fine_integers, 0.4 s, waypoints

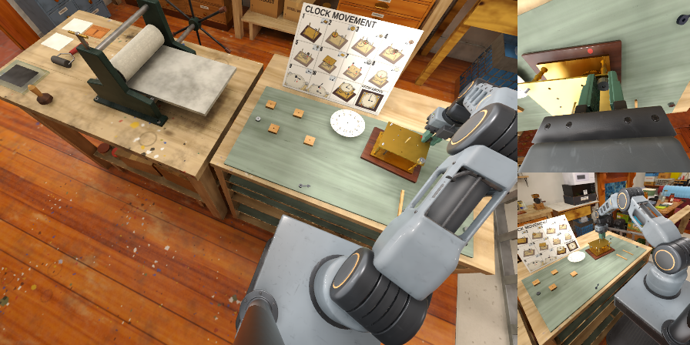R 623 -170 101, -1 0 -100, -8 -100 0, 18. Base. Camera -3 190 729, 40 17 -90, 39 -92 0
62338,-16951,10120,31386,-1282,-91,1767,0,0,0

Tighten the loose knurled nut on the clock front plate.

62259,-16780,10011,31409,-445,-83,3267,6,0,0
